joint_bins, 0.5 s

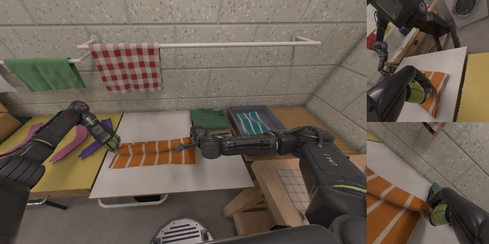R joints 67 43 -93 124 13 -81 90, 471 -115 76, 26 1 -97, 97 1 26, 0, tips 14 44 123, 22 56 125, 4 54 124, -13 50 122, -27 52 109. L joints 64 37 -59 49 103 -110 -125, 489 292 63, -1 -15 -99, 72 68 -11, 0, tips 15 -48 120, 22 -55 125, 4 -57 125, -12 -52 121, -28 -54 109. Torso joints 436. Base. Head -8 45. Camera 104 -11 587, 70 -10 -71, -14 -99 0

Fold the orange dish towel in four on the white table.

118 126 118 140 108 113 141 0 128 128 128 128 128 128 128 128 128 128 128 128 128 128 128 133 135 101 148 132 126 92 0 128 128 128 128 128 128 128 128 128 128 128 128 128 128 128 129 128 128 128 128 128
